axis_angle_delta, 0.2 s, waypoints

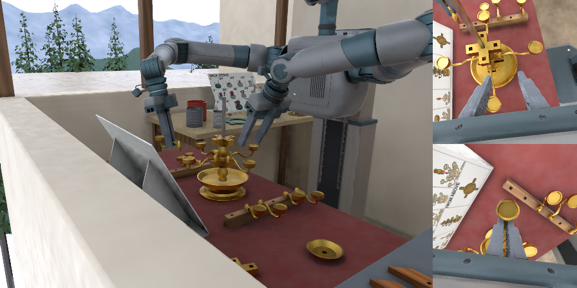R 637 -165 151, -11 23 -97, -89 -45 0, 6. L 497 89 199, -1 -51 -86, -100 2 0, 55. Base. Camera 1183 852 463, -57 -78 -26, -81 59 1

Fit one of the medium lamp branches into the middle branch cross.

right position: -0.5 3.1 1.7; rotation: -0.04 -0.03 1.00 11.0; gripper: 0.0
left position: -3.0 4.5 -2.9; rotation: 1.00 -0.01 0.00 4.7; gripper: 2.8
base: 0.0 0.0 0.0
